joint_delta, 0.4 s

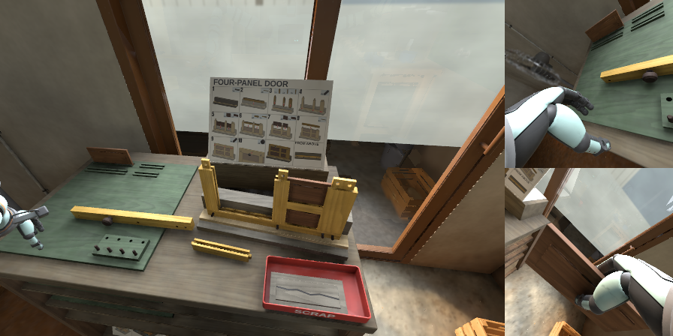R joints 30 104 -11 97 119 -78 36, 453 -479 1208, 0 0 -100, 100 0 0, 9, tips 13 26 104, 20 47 106, 5 48 105. L joints 4 121 -52 107 62 -31 108, 289 640 976, -3 -3 -100, -56 -83 4, 51, tips 13 -7 105, 20 -71 105, 5 -71 105. Torso joints 317. Base. Head 14 36. Camera 106 21 1459, 75 20 -62, 25 -97 -1

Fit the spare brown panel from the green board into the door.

R501500500500500499501491t503514495i498491497m500496498 L472436498265772556196501t500500500i500500500m500500500 B500500500
